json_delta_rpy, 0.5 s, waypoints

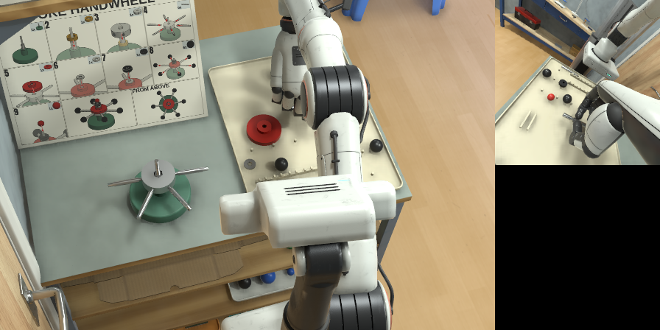R 611 -132 933, 0 0 -100, -98 21 0, 0, tips 24 55 154, 26 79 156, 9 63 92, -14 59 82, -31 58 74. Base. Camera -352 344 2333, 51 -19 -84, -30 -95 3

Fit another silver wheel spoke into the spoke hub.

{"arm": {"position": {"x": -4.0, "y": 23.6, "z": 16.8}, "rotation": {"roll": 5.3, "pitch": -3.4, "yaw": 10.3}, "thumb": {"thumb_x": 0.6, "thumb_y": 2.7, "thumb_z": -1.0}, "index": {"index_x": 0.3, "index_y": -2.1, "index_z": -1.5}, "middle": {"middle_x": 0.0, "middle_y": 0.1, "middle_z": -0.1}, "ring": {"ring_x": -0.6, "ring_y": 0.7, "ring_z": -0.3}, "little": {"little_x": 0.6, "little_y": -0.2, "little_z": 0.3}}, "base": {"forward": 0.0, "left": 0.1, "turn_left": 0.0}}
